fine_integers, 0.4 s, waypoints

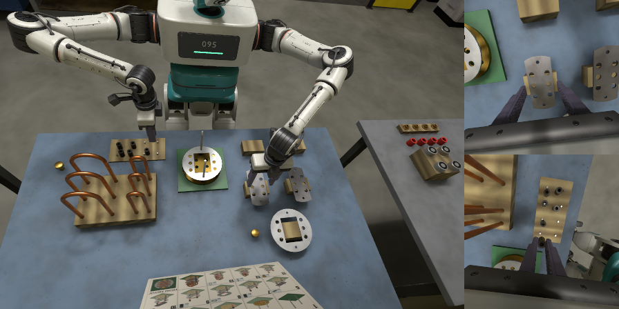R 355 -199 129, -1 -1 -100, -100 -4 1, 18. L 530 185 81, 1 -1 -100, -4 100 -1, 73. Base. Camera 898 -77 872, -52 18 -84, 11 98 15
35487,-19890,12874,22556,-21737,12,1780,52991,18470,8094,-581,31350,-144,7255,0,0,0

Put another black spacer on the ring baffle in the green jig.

45414,-8724,20382,22628,-21815,-6,880,52996,18466,8106,-578,31353,-156,7255,1,-6,-3
